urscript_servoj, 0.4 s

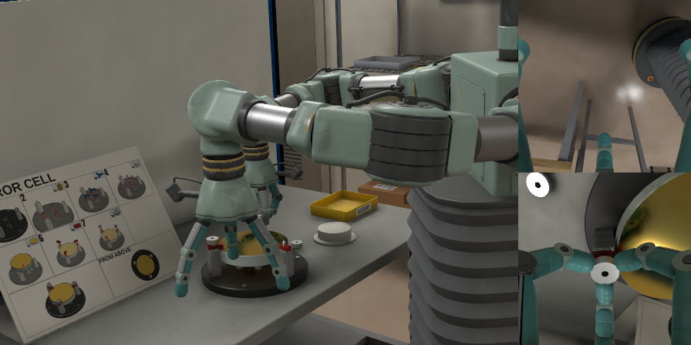R joints 82 50 -87 103 -130 107 156, 490 -275 89, 0 0 -100, 73 69 0, 22, tips 0 -19 132, 17 9 132, -16 9 132. L joints 103 46 -97 90 -118 113 -83, 535 284 213, 0 0 -100, 0 -100 0, 142, tips 0 82 147, 71 -41 147, -71 -41 147. Torso joints 431. Base. Camera 491 1294 647, 0 -96 -27, -100 2 -6
servoj([1.4230, 0.8780, -1.5117, 1.8037, -2.2708, 1.8651, 2.7157]) # right
rq_move(216) # right
set_thumb([0.000, -0.019, 0.132]) # right
set_index([0.017, 0.009, 0.132]) # right
set_middle([-0.016, 0.009, 0.132]) # right
servoj([1.8023, 0.7964, -1.6955, 1.5760, -2.0548, 1.9661, -1.4417]) # left
rq_move(0) # left
set_thumb([0.000, 0.082, 0.147]) # left
set_index([0.071, -0.041, 0.147]) # left
set_middle([-0.071, -0.041, 0.147]) # left
set_torso([0.431])
set_base([0.000, 0.000, 0.0000])

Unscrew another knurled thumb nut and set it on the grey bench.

servoj([1.4947, 0.8792, -1.6171, 1.8047, -2.2004, 1.7831, 2.0381]) # right
rq_move(243) # right
set_thumb([0.000, -0.016, 0.131]) # right
set_index([0.011, 0.006, 0.129]) # right
set_middle([-0.011, 0.006, 0.129]) # right
servoj([1.8025, 0.7972, -1.6953, 1.5779, -2.0550, 1.9662, -1.4407]) # left
set_base([0.000, 0.000, 0.0002])
